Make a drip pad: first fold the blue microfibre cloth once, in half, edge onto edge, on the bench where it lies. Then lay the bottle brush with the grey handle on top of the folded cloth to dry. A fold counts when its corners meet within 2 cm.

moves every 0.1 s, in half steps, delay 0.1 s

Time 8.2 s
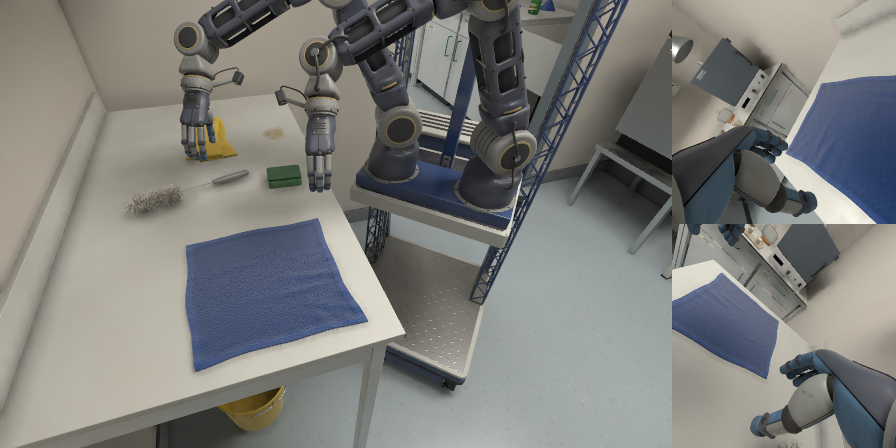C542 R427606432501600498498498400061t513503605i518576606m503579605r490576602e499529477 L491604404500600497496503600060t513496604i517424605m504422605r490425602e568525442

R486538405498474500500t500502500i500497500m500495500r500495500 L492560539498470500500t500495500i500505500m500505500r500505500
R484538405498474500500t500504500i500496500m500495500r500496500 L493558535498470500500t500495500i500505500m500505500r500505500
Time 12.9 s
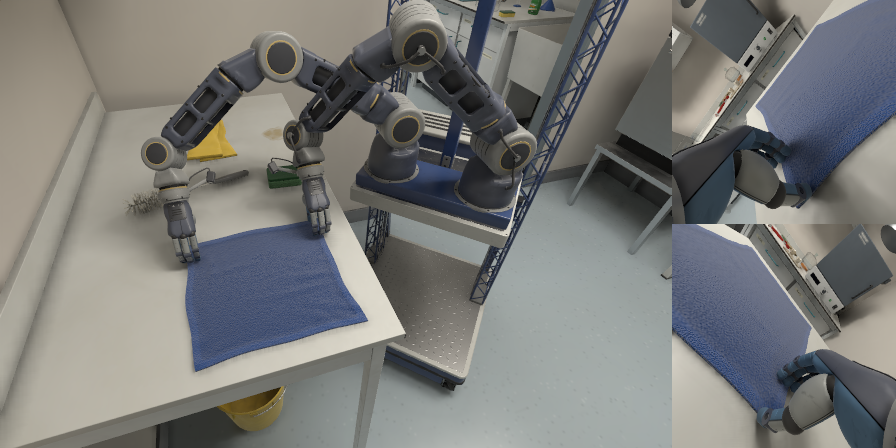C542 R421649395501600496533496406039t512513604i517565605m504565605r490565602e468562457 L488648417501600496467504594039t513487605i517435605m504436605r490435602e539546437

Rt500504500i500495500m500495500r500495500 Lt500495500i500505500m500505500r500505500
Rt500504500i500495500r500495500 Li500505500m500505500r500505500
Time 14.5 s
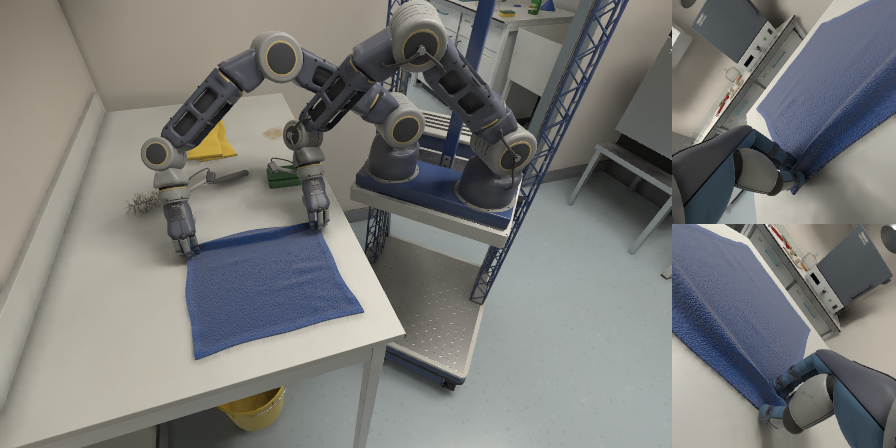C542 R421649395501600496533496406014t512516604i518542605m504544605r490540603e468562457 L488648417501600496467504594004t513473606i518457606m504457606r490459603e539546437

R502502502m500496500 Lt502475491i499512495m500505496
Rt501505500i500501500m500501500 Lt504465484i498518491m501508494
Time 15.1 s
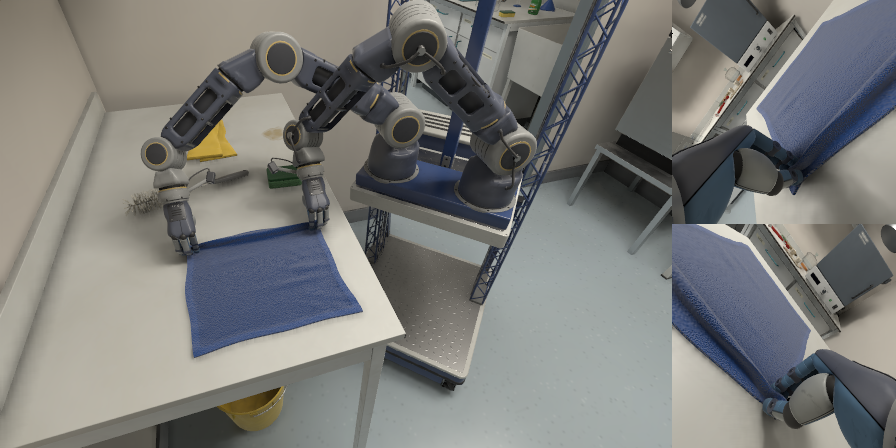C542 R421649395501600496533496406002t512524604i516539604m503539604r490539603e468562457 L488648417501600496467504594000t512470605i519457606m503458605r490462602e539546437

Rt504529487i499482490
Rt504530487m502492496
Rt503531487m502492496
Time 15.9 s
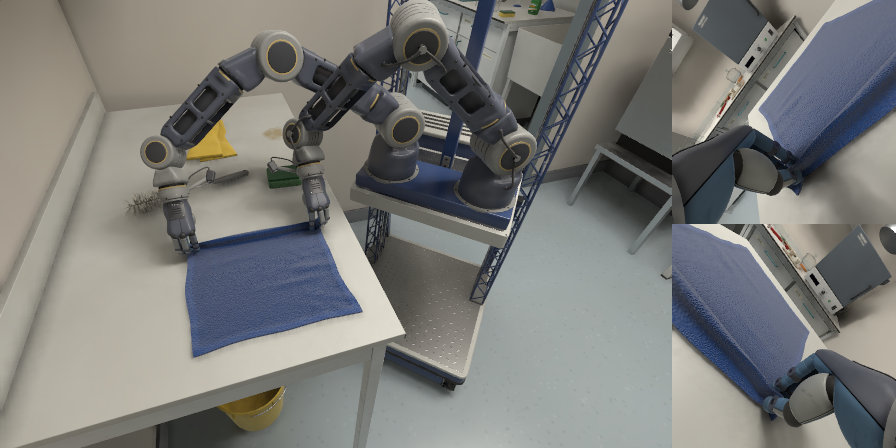C542 R421647394501600496533495406001t513525604i518540605m503538605r490539603e468562457 L488646416502600496467505594000t512469605i519457606m501458605r490462602e539545437

R508438481494500499500 L507440483494498499500
R512438472494500499500 L514442472493498496500
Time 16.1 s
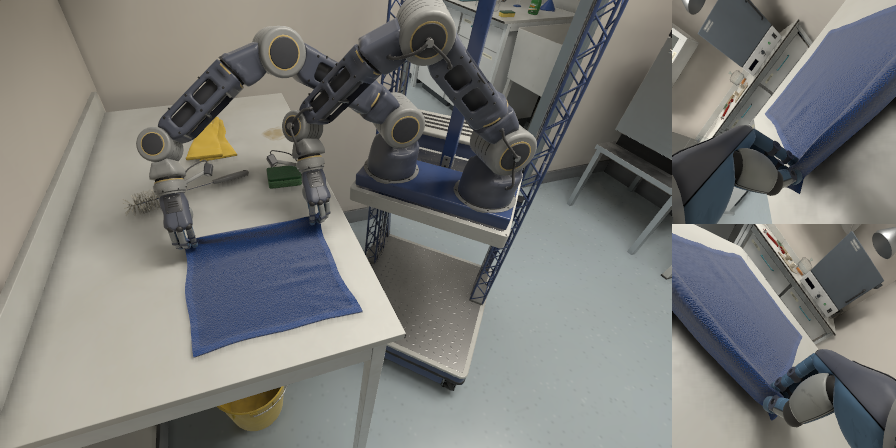C542 R421640393502600494533493406001t513525604i518540605m503538605r490538603e470560458 L489640414502600494467506594000t512469605i519457606m501458605r490462602e542543437

R518444463493500496500 L516446462493500496500
R520448451493500496500 L520448453492500498500
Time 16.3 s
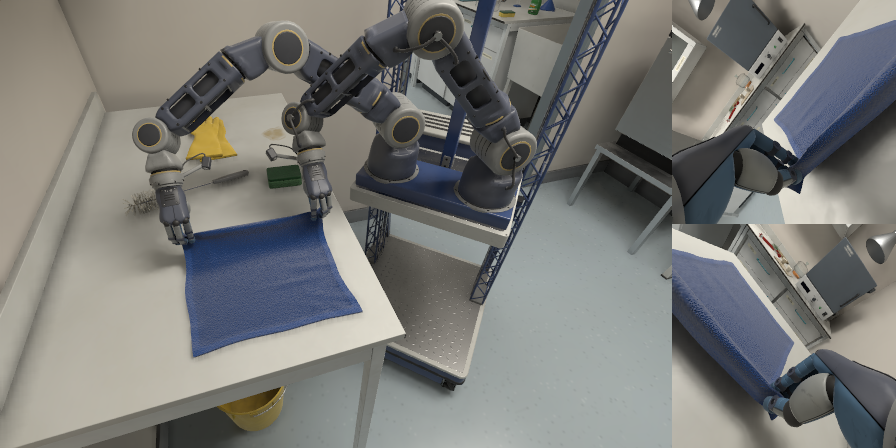C542 R423634389503600491533491406001t513525604i518540605m503538605r490539603e471557457 L490634411504600491466510594000t512469605i519457606m501458605r490462602e545540437

R521452445491500496500 L521452445490500498500
R524458440490500498500 L524460442491500496500
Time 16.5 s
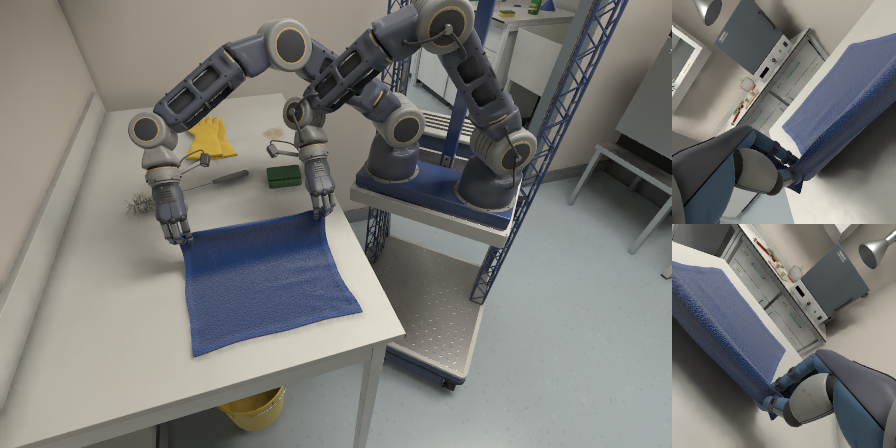C542 R425629383504599488533488406001t513526604i518540605m503538605r490539603e473556456 L492629405504599488467513593000t512469605i519457606m501458605r490462602e548538436

R524466440490500498500 L524468440491500496500
R528478434491500496500 L525480436491500496500
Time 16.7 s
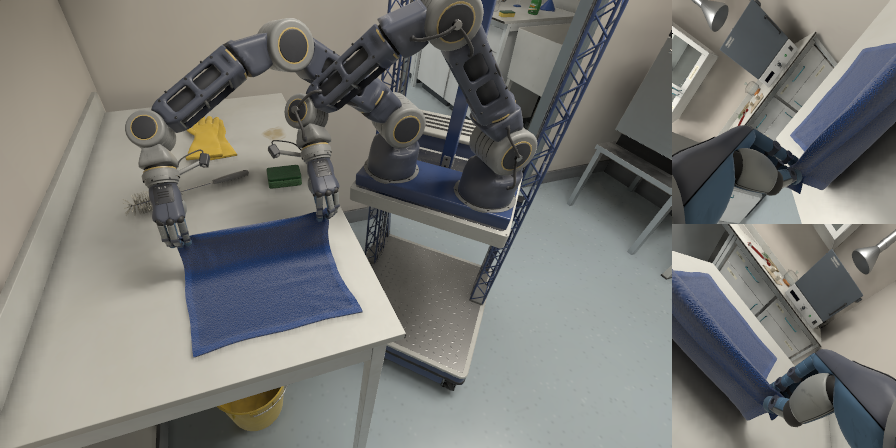C542 R427625376505599485533484407001t513526604i518540605m503538605r490539603e474556454 L494625398506599485467516593000t512469605i519457606m501458605r490462602e551536435

R526494434489500496500 L526494434489500496500
R526514434489500496500 L525514436488500498500
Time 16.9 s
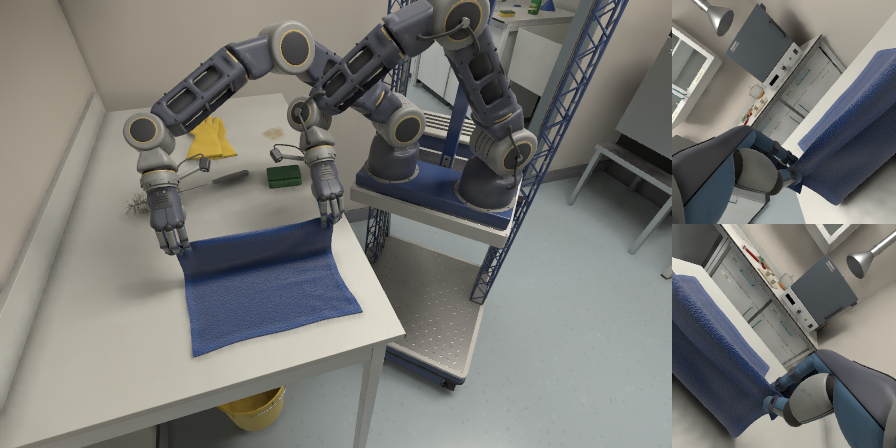C542 R430623369507598481533480408001t513526604i518540605m503538605r490539603e474556451 L497623391508598481467520592000t512469605i519457606m501458605r490462602e552535434

R524530440490500498500 L524532440490500498500
R524540444490500498500 L524540444491500496500
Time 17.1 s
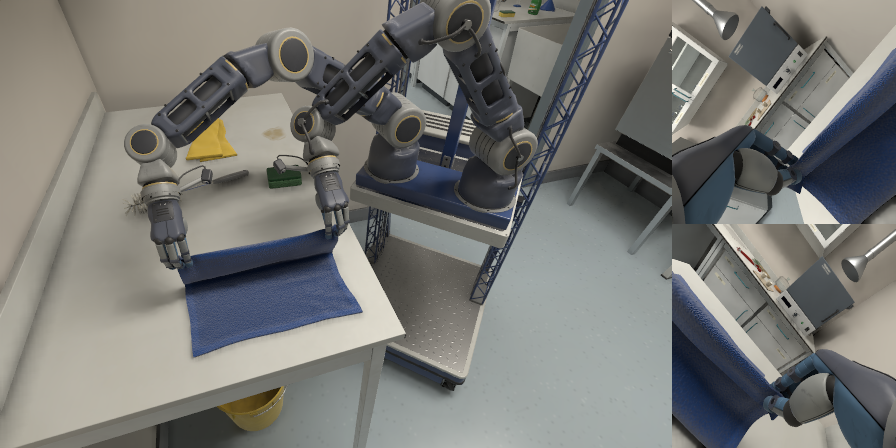C542 R433625362508597477532476408001t513526604i518540605m503538605r490539603e474559448 L500625384508597477467524591000t512469605i519457606m501458605r490462602e552535432

R520542449490500498500 L520542449493500496500
R519540457494500499500 L517540458494500499500
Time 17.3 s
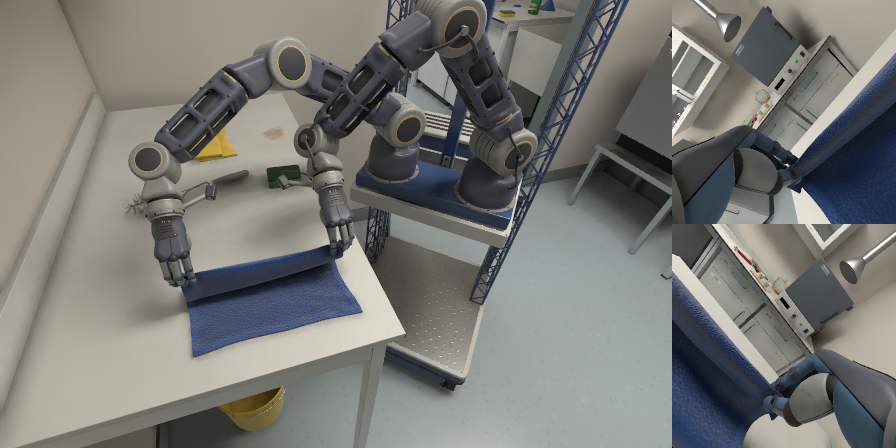C542 R435630356509596474532472409001t513526604i518540605m503538605r490539603e473563445 L502630377510596474468528590000t512469605i519457606m501458605r490462602e550537430

R515536464496500499500 L515536466
R512534472 L514534472e489518475
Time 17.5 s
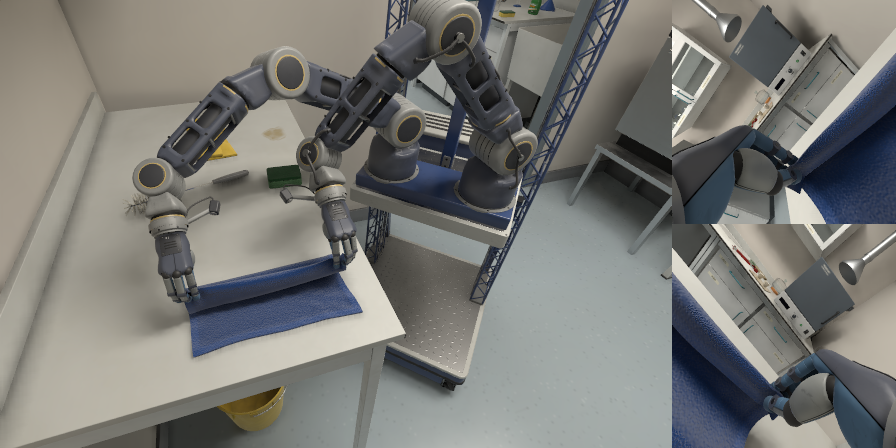C542 R437634351510596472532471410001t513526604i518540605m503538605r490539603e472566442 L503635373510596472468529590000t512469604i519457606m501458605r490462602e548540428

R513534474 L511534474
R511532474 L511534476
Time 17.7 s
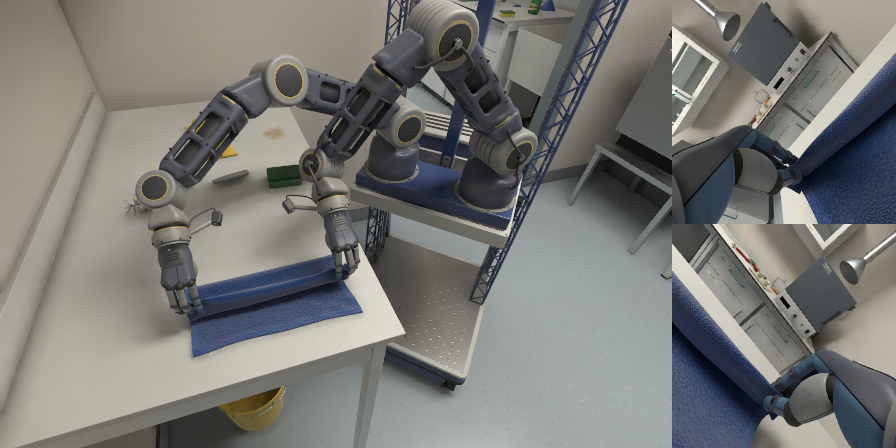C542 R438639348510595472532470410001t513526604i518540605m503538605r490539603e471570440 L505639370510596472468530590000t512469604i519457606m501458605r490462602e547542425

R511528478 L510530480
R509518487 L507518487
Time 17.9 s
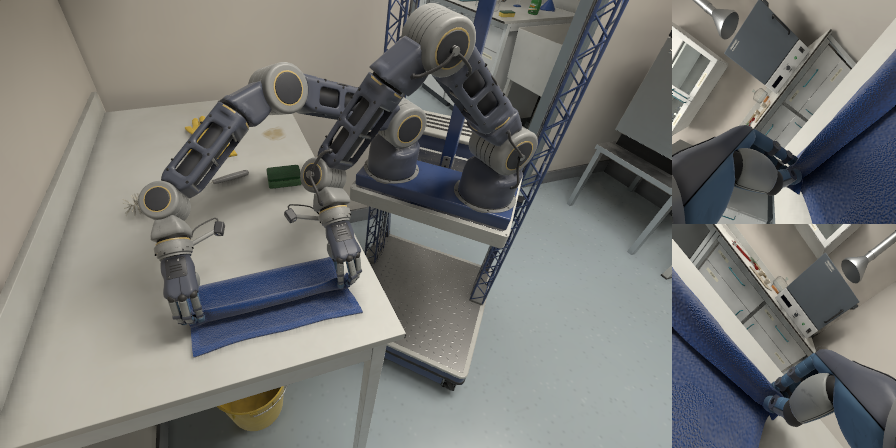C542 R439642345510595472532470410001t513526604i518540605m503538605r490539603e471573438 L506642367510596472468530590000t512469604i519457606m501458605r490462602e545544423

hold
hold
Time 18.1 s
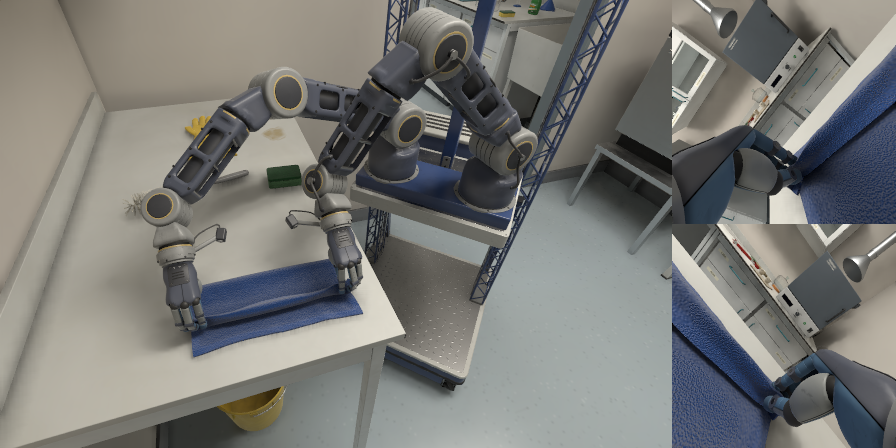C542 R439644343510595472532470410001t513526604i518540605m503538605r490539603e471574437 L506644366510596472468530590000t512469604i519457606m501458606r490462602e544545422

hold
Rt503527489i498484492m501494496r499502500 Lt504472486i497517492m503507496r500498500
Rt501513496i500499499m500506500r499509501 Lt502488495i498502498m502497498r499491501
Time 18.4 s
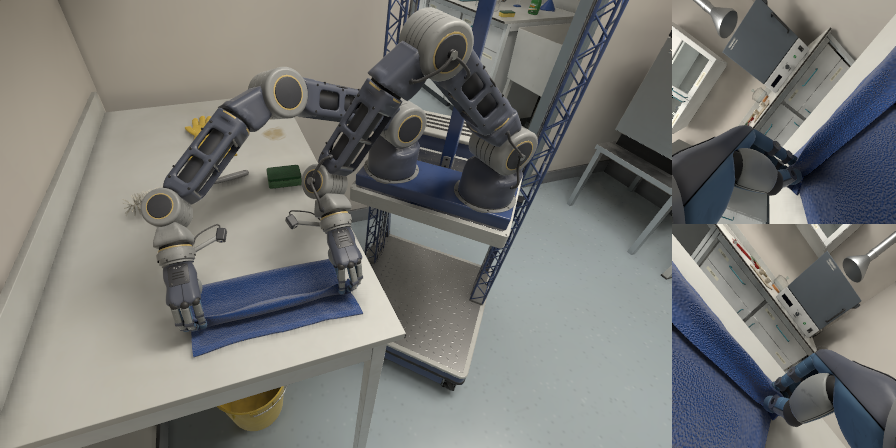C542 R439644343510595472532470410001t513526604i518540605m503538605r490539603e471574437 L506644366510596472468530590000t512469604i519457606m501458606r490462602e544545422

Rt500496500i500515501m500517501r499523502 Lt501508500i499486500m500483501r499477502
Rt499489500i500521500m500522500r500520500 Lt501516500i499482499m500480500r500476501
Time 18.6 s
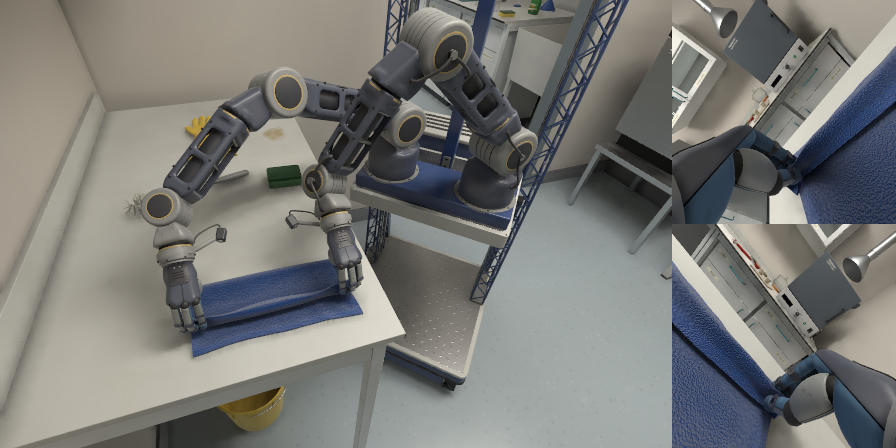C542 R439644343510595472532470410002t513527604i518542605m503542605r489544603e471574437 L506644366510596472468530590001t512468604i518454606m503454605r489457603e544545422

Rt499486501i499520500m501518500 Lt501520501i499482499m501484500r501486499
Rt499490501m501511500r501506498 Lt500513500i500489499m501492499r501494498
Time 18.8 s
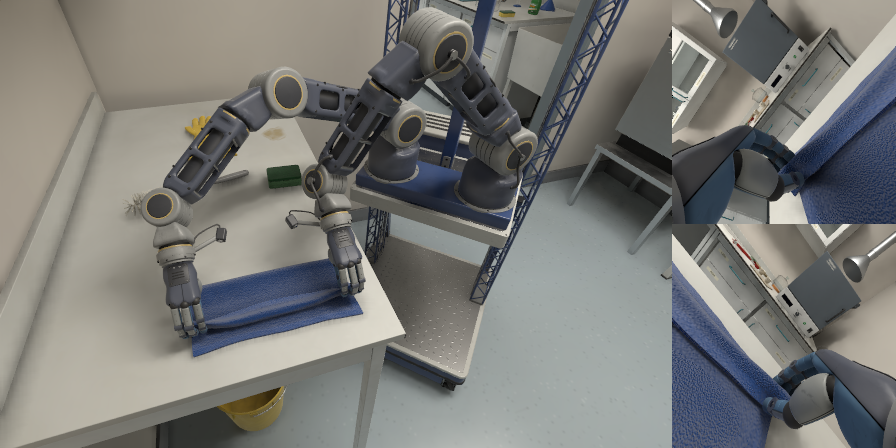C542 R439644344510595472532470410022t513521604i518556606m503556605r489558603e471574437 L506644366510596472468530590023t513477604i518443605m503441606r489440604e544545422

Rt500496501i500505500r501504499 Lt500505500i500496500m500498500
Lt500500499i501500500r500498499
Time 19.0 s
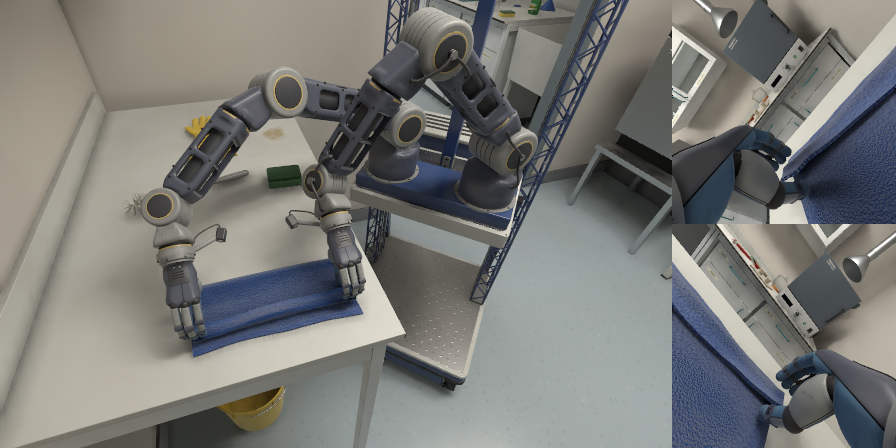C542 R439644344510595472532470410035t512515605i517563606m503563605r489561602e471574437 L506644366510596472468530590037t513485604i517436605m504436605r490438603e544545422

Rt500501500i500499500 Lt500499500i500501500
Li500501500
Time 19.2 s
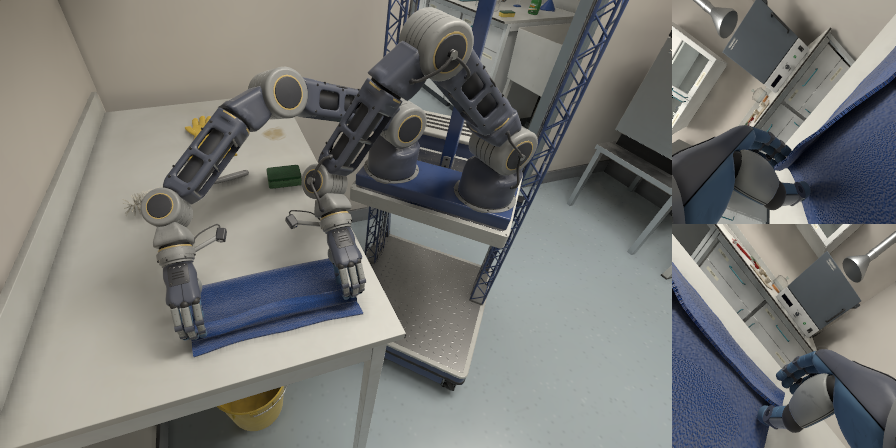C542 R439644344510595472532470410036t512515605i518564606m504563606r490563602e471574437 L506644366510596472468530590036t513485604i518436605m503436606r490437602e544545422

R504498491 L506498491
R511498474 L511498474
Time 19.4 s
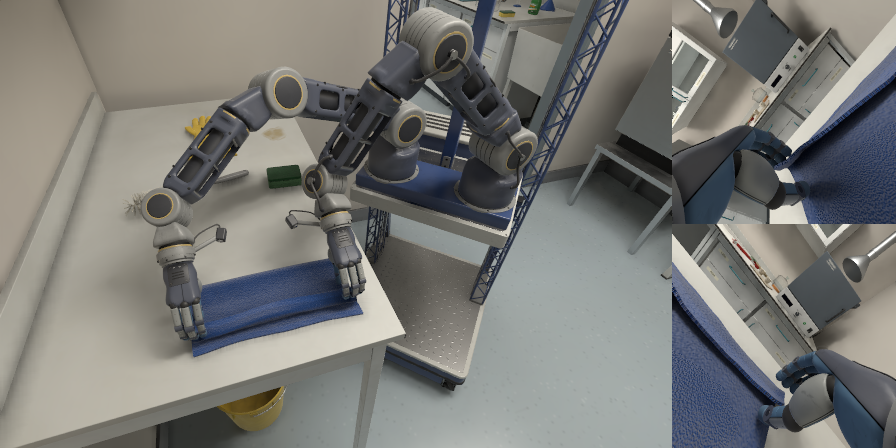C542 R439644343510595472532470410035t512515605i517563606m504563606r490563602e471574437 L506644366510596472468530590036t513485604i518437605m503437606r490436602e544545422

R518498461 L516496460
R519496457502500500500 L519496457
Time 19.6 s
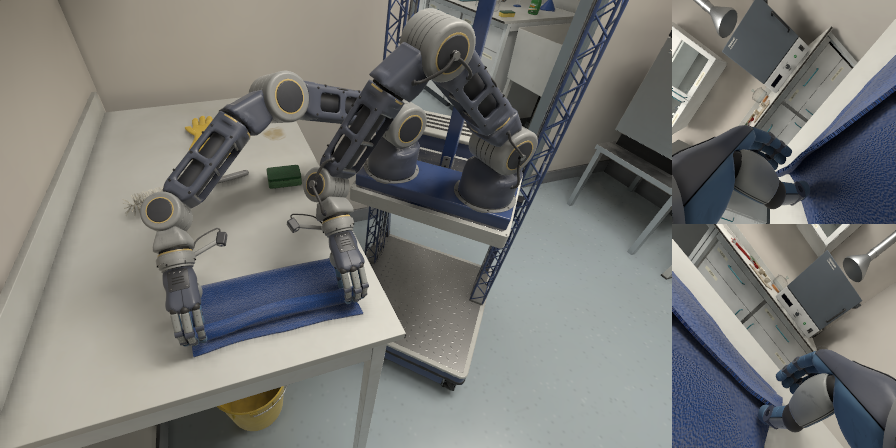C542 R441644340510595472532470410035t512515605i517563606m504563606r490563602e471576435 L507644362510596472468529590035t513485604i518437605m503437606r490436602e545545421

R517490456 L519490457
R516478460 L516478460
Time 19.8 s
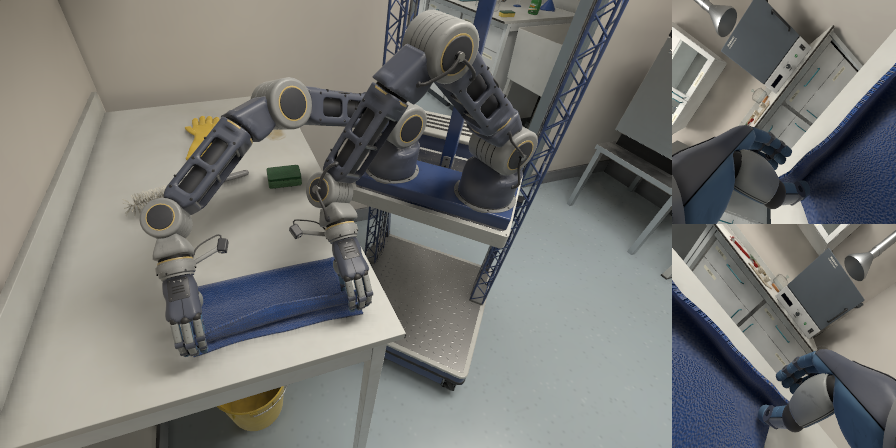C542 R442644335510596473532471410035t512515605i517563606m504563606r490563602e473577431 L509644357510596472468530590035t513485604i518437605m503437606r490436602e546545419

R512458472 L512458472
R507436487 L507436487
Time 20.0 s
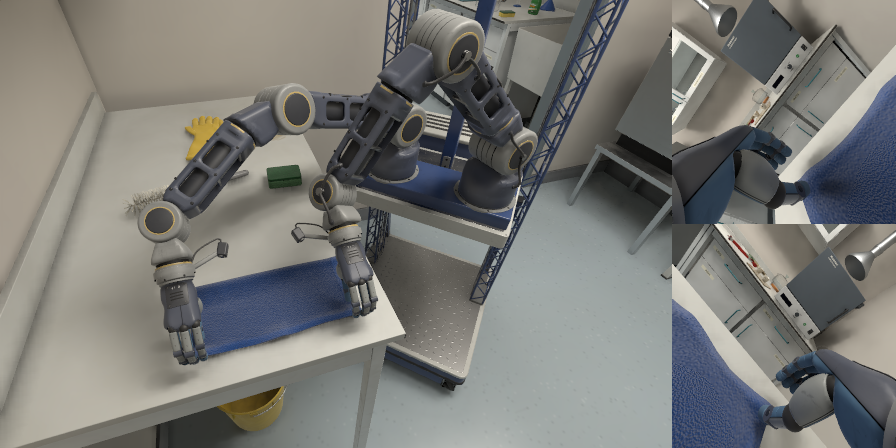C542 R444641331510596473532471410035t512515605i517563606m504563606r490563602e475579428 L511641353510596472468530590035t513485604i518437605m503437606r490436602e547544418

R503428496 L503428496
R502434500 L502436500
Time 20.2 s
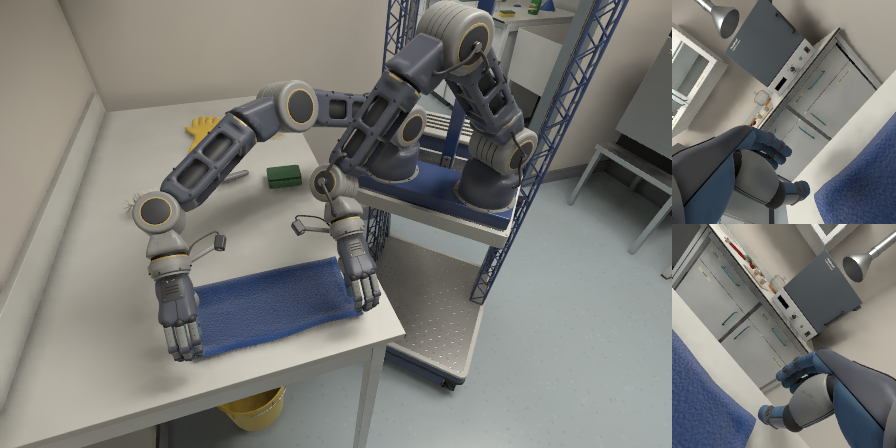C542 R444633329510596473532471410035t512515605i517563606m504563606r490563602e476577427 L511633352510596472468530590035t513485604i518437605m503437606r490436602e551541418

R502456500 L502458502
R502480502 L502480502
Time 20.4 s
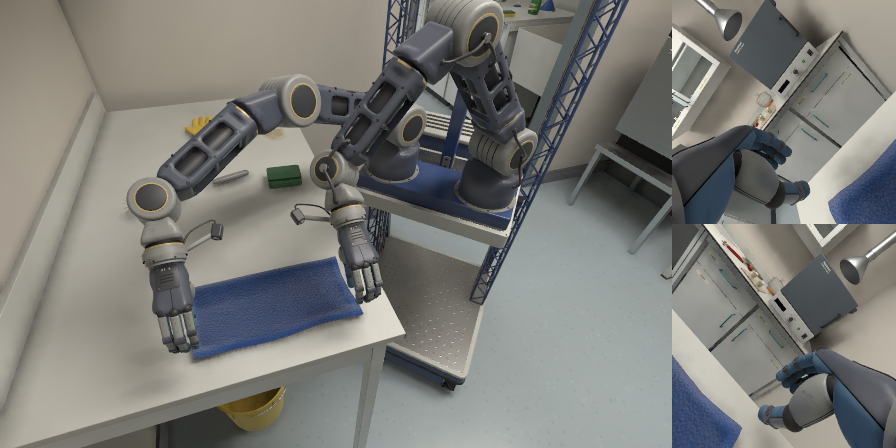C542 R444627329510596472532471410035t512515605i517563606m504563606r490563602e478574427 L511627352510596472468530590035t513485604i518437605m503437606r490436602e554538420

R502494502
hold
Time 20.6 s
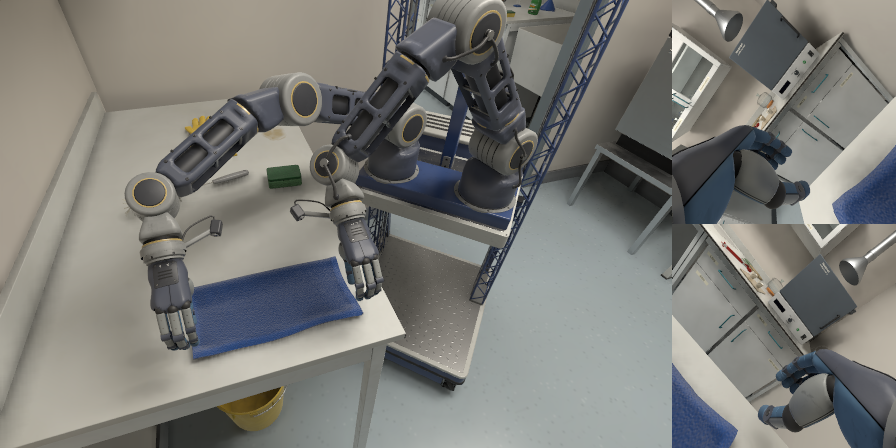C542 R444626329510596473532471410035t512515605i517563606m504563606r490563602e478573427 L511626352510596472468529590035t513485604i518437605m503437606r490436602e555537420

hold
R498492522504498501500t500499500i500502500m500501500r500501500 L525490499502504500500
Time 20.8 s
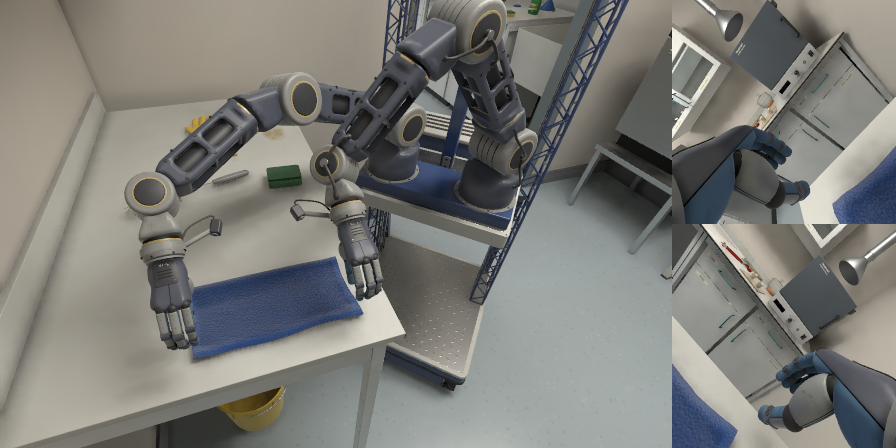C542 R444626329510596473532471410035t512515605i517563606m504563606r490563602e478573427 L511626352510596472468530590035t513485604i518437605m503437606r490436602e555537420

R491486545508496500500t500497500i500504500m500503500r500504500 L552480496504510501500
R486478569512492500500 L573472494504512501500
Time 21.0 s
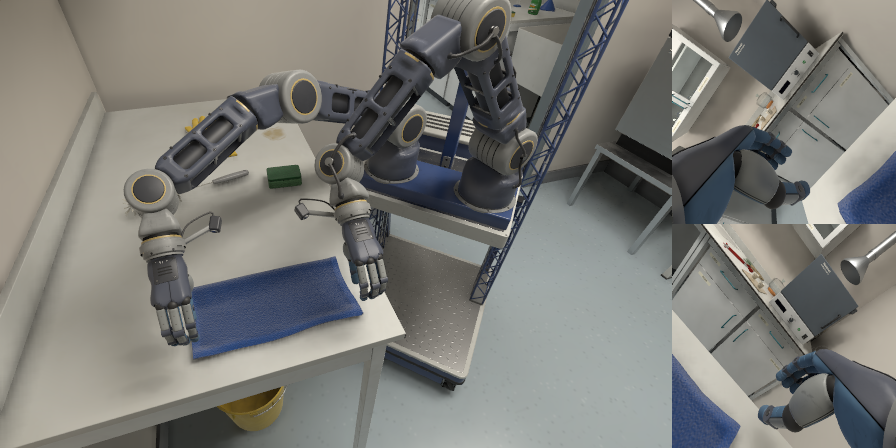C542 R444625332510596475533473410036t512515605i517564606m504564606r490564602e478572428 L515625351510596473470529591035t513485604i518437605m503437606r490436602e557536421

R485478585516490501500t500496500i500503500m500503500r500503500 L583468492506514501500
R483480595514490501500 L587466491506514501500
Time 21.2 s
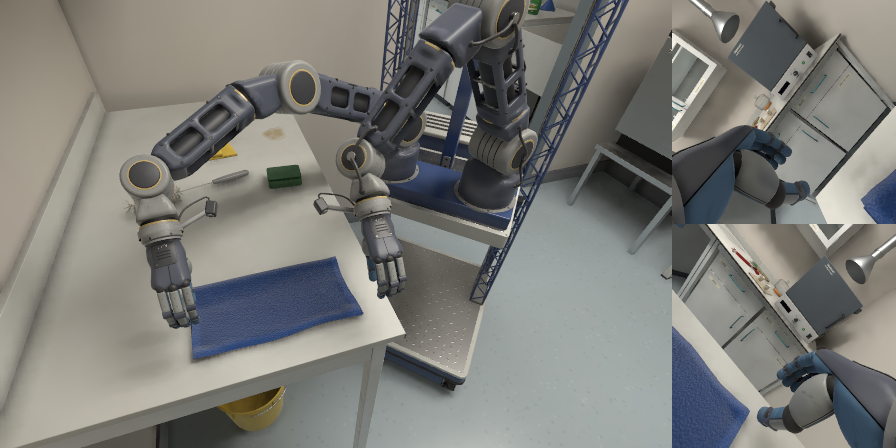C542 R442623340511597480536477409040t512513605i517566606m504566606r490567602e477569431 L522622351508596474474527593035t513485604i518437605m503437606r490436602e563532422

R482486598513488498500r500501500 L590466489506514501500
R479490602511486496500e493476537 L589466491506514501500
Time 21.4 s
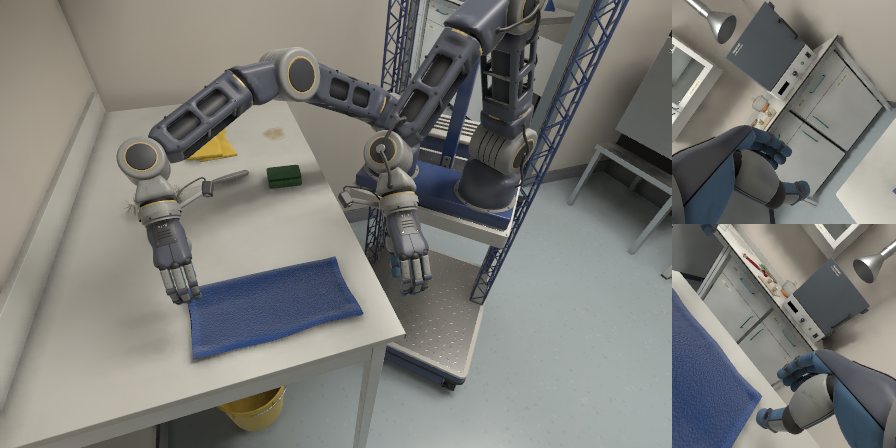C542 R440621351511598485539482410043t512511605i517567606m504567606r490567602e477564436 L532618350506597476479525595035t513485604i518437605m503437606r490436602e572527425

R480494602511488496500e491480537 L589466491506514501500
R480496600509488496500 L589466491506516499500
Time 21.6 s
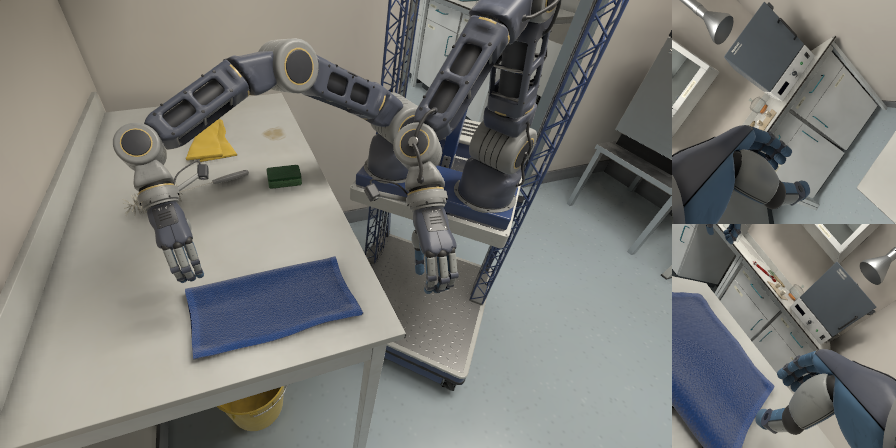C542 R437621362513599490544485411044t512511605i517567606m504567606r490568602e476561440 L542615348504597478484523596035t513485604i518437605m503437606r490436602e580523428

R480498602507488495500 L590466489506516499500
R480498602507486495500 L589466491508514502500
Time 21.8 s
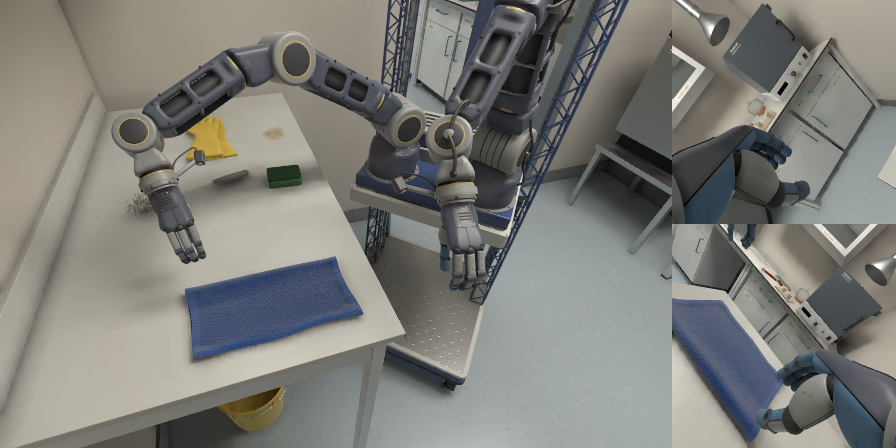C542 R435621373515599494547487413044t512511605i517567606m504567606r490568602e475559445 L551611347503598480490520597035t513485604i518437605m503437606r490436602e587521432

R480498600509486496500 L589466491508514502500
R480500598509488498500 L587468491506514501500
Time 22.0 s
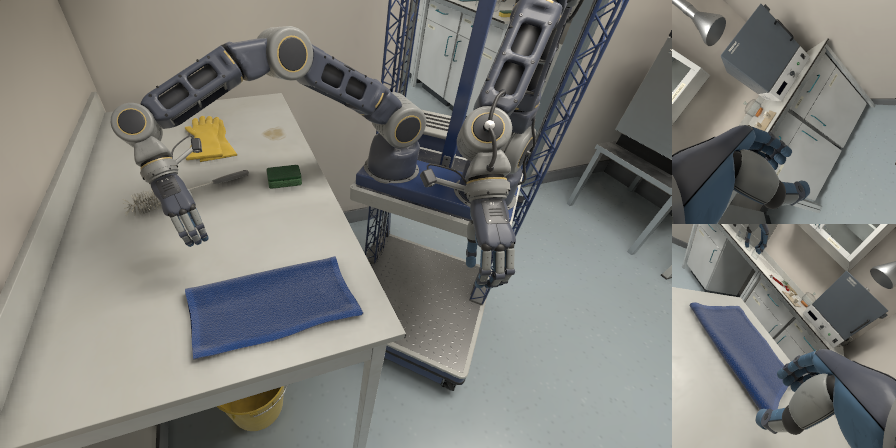C542 R433621384517598497552488415044t512511605i517567606m504567606r490568602e473558450 L561608346502599483495517598035t513485604i518437605m503437606r490436602e594519436

R483498596509488498500 L584468490506514501500
R482498588507490497500 L577470493504512499500
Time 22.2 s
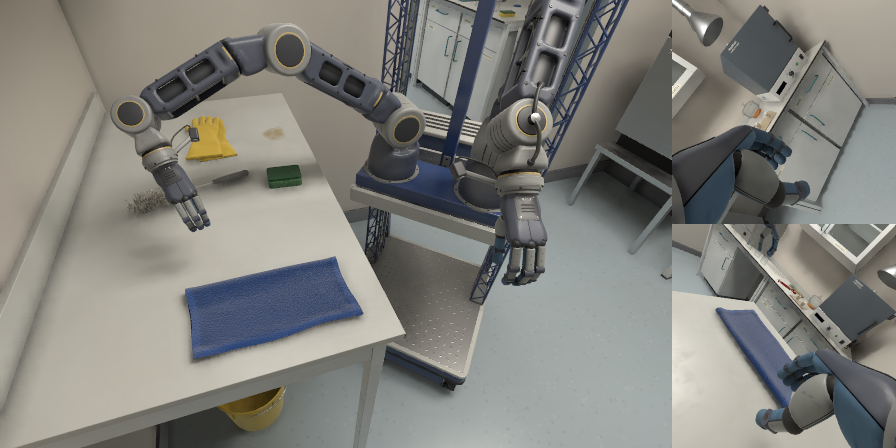C542 R431621395518598501555491417044t512511605i517567606m504567606r490568602e472558454 L570604345500599485501515599035t513485604i518437605m503437606r490436602e599518440

R485498576507492497500 L569474493504512499500
R485500576507492497500 L562476494504512499500e531500510
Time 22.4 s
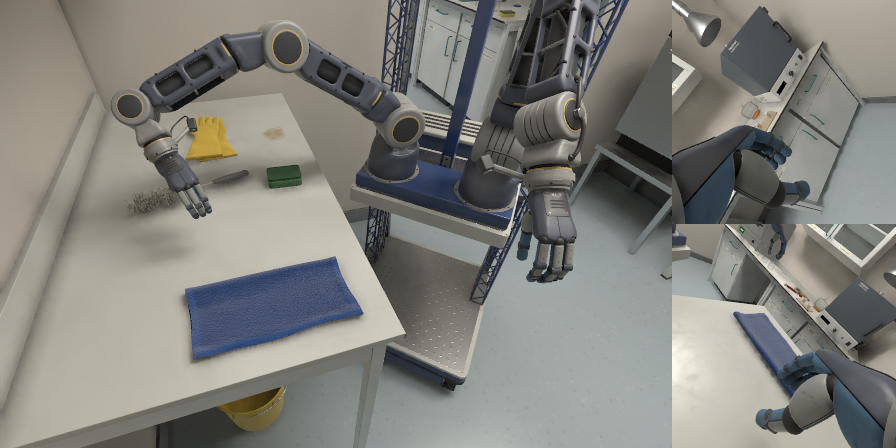C542 R429621404519598504558492419044t512511605i517567606m504567606r490568602e471557458 L578601344500599486505514599035t513485604i518437605m503437606r490436602e602518443

R483498584506490499500 L558476493504512501500
R481498596506488499500 L554480497504510501500
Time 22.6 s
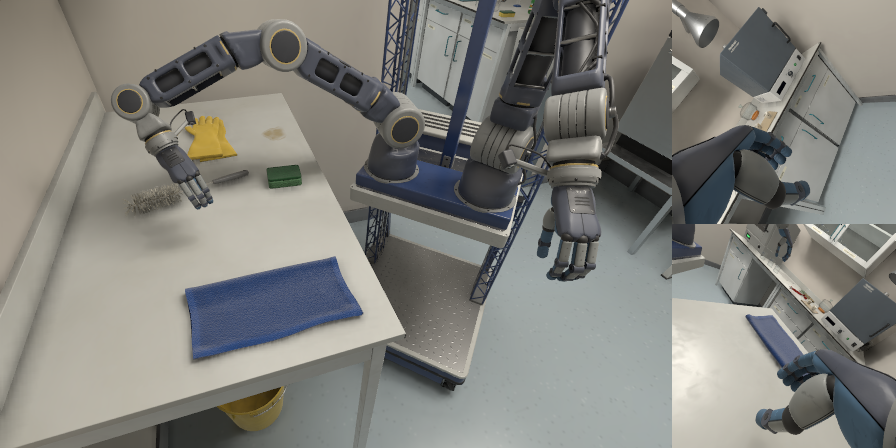C542 R427621413520598507560493421044t512511605i517567606m504567606r490568602e470557461 L584599344499599488509512599035t513485604i518437605m503437606r490436602e605518445

R480498600509488498500 L537488499
R480500600509488498500
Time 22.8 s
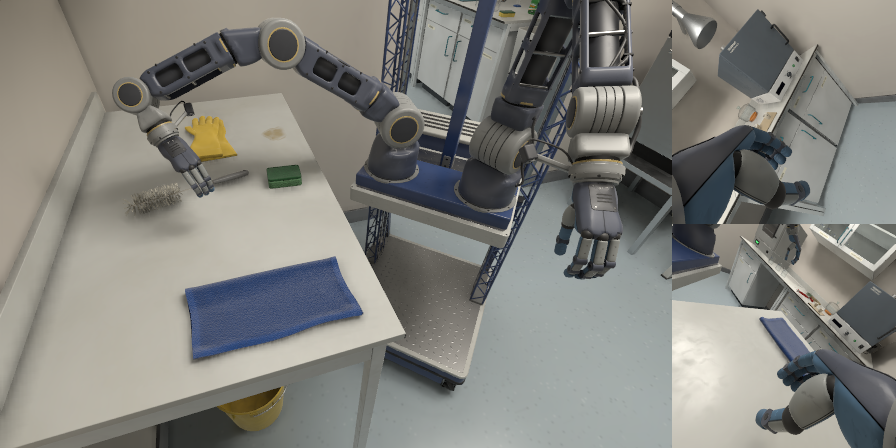C542 R425621424520597510564495423044t512511605i517567606m504567606r490568602e469557464 L589597343498599489512511599035t513485604i518437605m503437606r490436602e609518445

R482498600509486498500
R482498598509486498500
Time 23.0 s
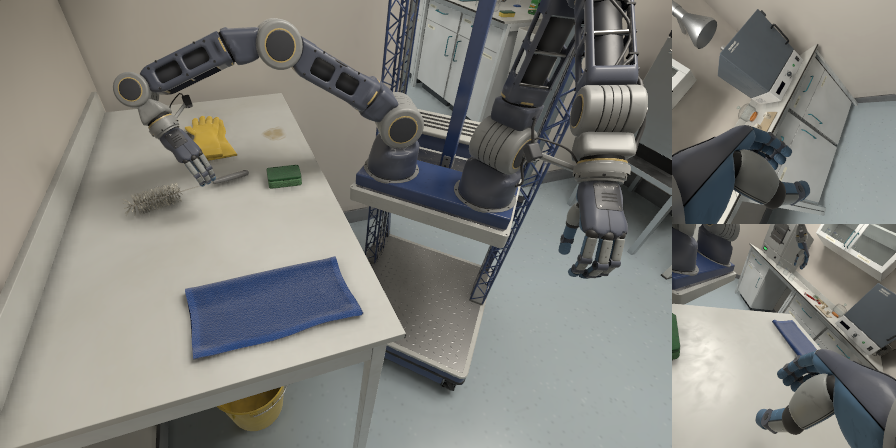C542 R422621435520597514568497426044t512511605i517567606m504567606r490568602e468559468 L590597343498599489512511599035t513485604i518437605m503437606r490436602e610518446

R482498590507490497500
R483496582504494499500
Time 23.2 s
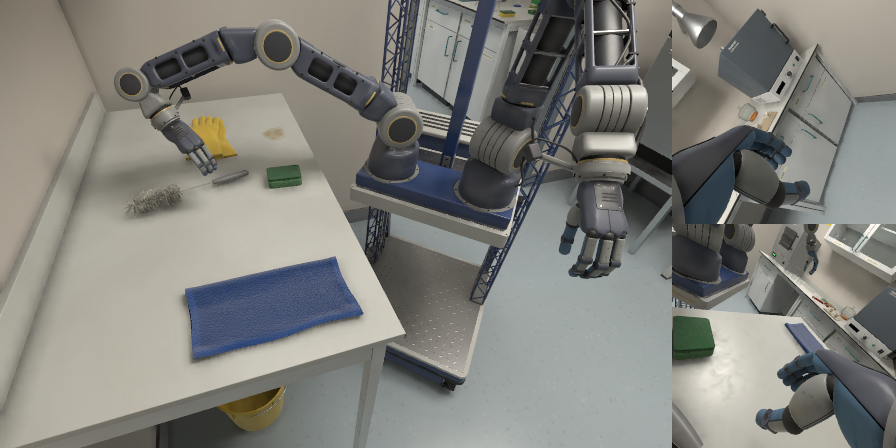C542 R420621445520596518571498430044t512511605i517567606m504567606r490568602e467560471 L590597343498599489512511599035t513485604i518437605m503437606r490436602e610518446

R488494569504496499500
R492494551504496499500
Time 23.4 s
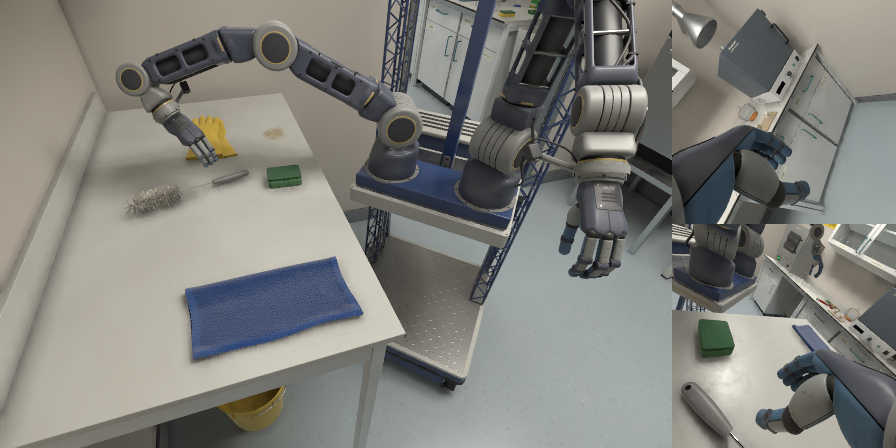C542 R418620454520596520572499431044t512511605i517567606m504567606r490568602e466561474 L590597343498599489512511599035t513485604i518437605m503437606r490436602e610518446

R496496528
L502498500
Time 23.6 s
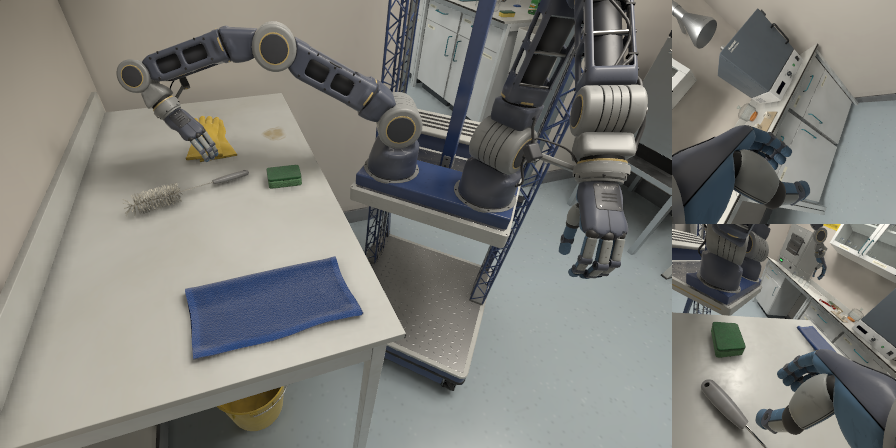C542 R417620458521595522573500432044t512511605i517567606m504567606r490568602e465562476 L590597343498599489512511599035t513485604i518437605m503437606r490436602e610518446

hold
hold
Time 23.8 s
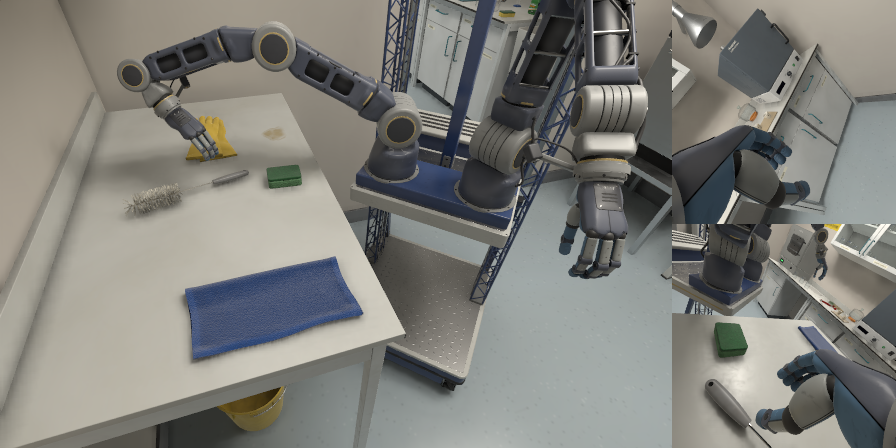C542 R417620459521595522573500432044t512511605i517567606m504567606r490568602e465562477 L590597343498599489512511599035t513485604i518437605m503437606r490436602e609518445

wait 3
L504500503
R502500500
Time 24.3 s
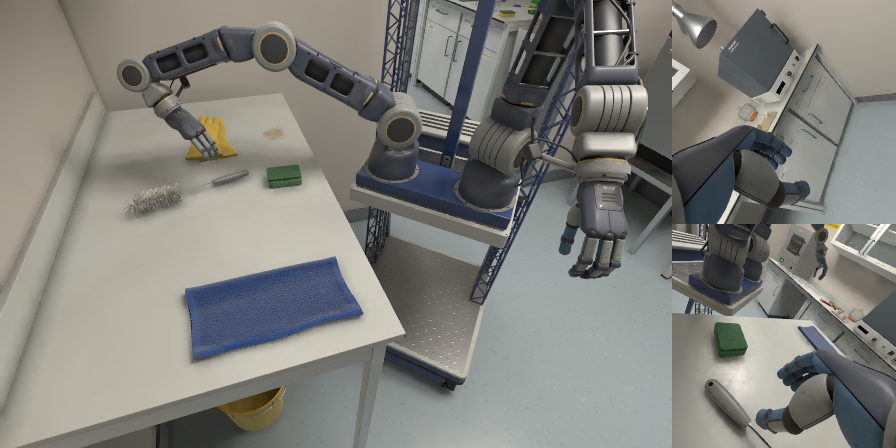C542 R417620459520595522573500432044t512511605i517567606m504567606r490568602e465562477 L590597343498599489512511599035t513485604i518437605m503437606r490436602e609518445

hold
hold
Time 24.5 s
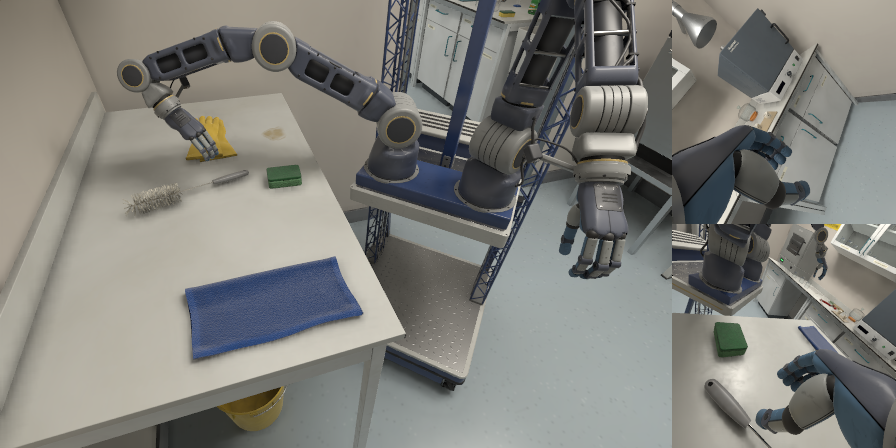C542 R417620459520595522573500432044t512511605i517567606m504567606r490568602e465562477 L590597343498599489512511599035t513485604i518437605m503437606r490436602e609518445

R502500502
R503516505
R506534509500498502500t500501500
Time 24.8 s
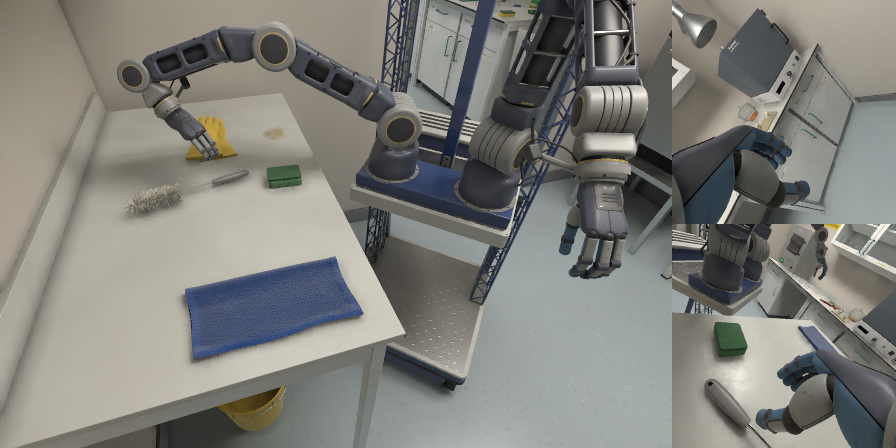C542 R417620459520595522573500432044t512511605i517567606m504567606r490568602e465562477 L590597343498599489512511599035t513485604i518437605m503437606r490436602e609518445

R509552514
R511564516498498500500i500499500m500499500r500499500
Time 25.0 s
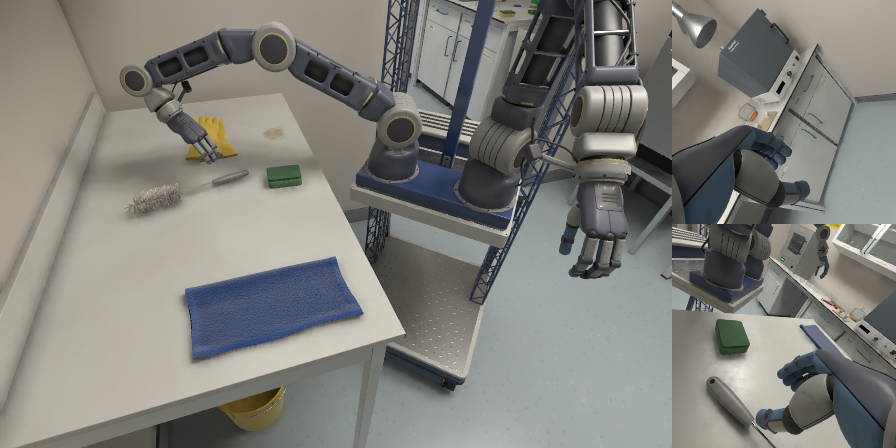C542 R418624459520596522574500432044t512511605i517567606m504567606r490568602e465563477 L590597343498599489512511599035t513485604i518437605m503437606r490436602e609518445

R511566516
R511558515500498500500t500501500r500498500
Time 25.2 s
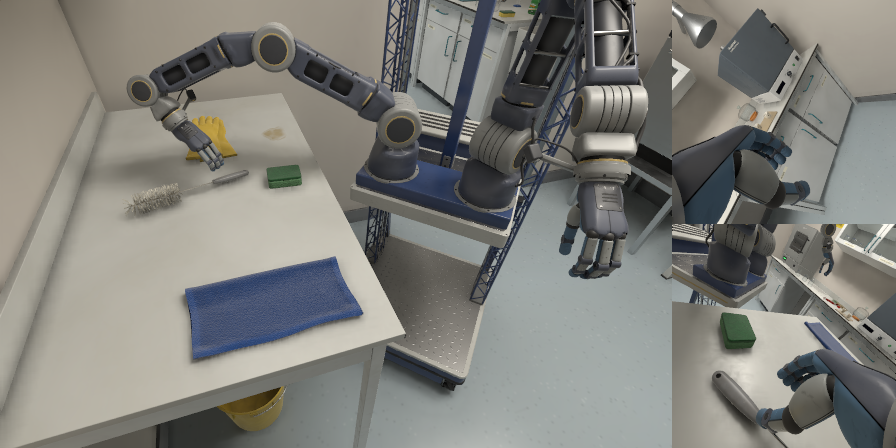C542 R419631461520596521574500433043t512511605i517567606m504567606r490568602e464564478 L590597343498599489512511599035t513485604i518437605m503437606r490436602e609518445

R510546512t501506499i500497499m500498499
R508538510t500503500i500497500m500498500r500498500
